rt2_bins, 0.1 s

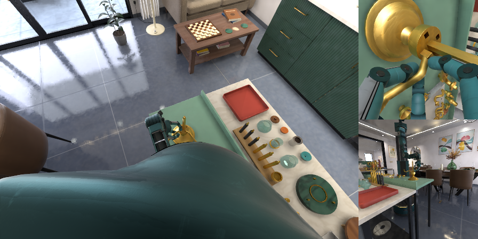R 412 125 883, 25 -59 -76, -14 -80 58, 11, tips 0 -8 152, 21 12 153, -7 4 152. Base. Camera 91 18 1700, 44 13 -89, 28 -96 0

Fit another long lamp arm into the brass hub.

0 128 128 127 128 128 128 255 128 128 128 128 128 128 128 128 128 128 128 128
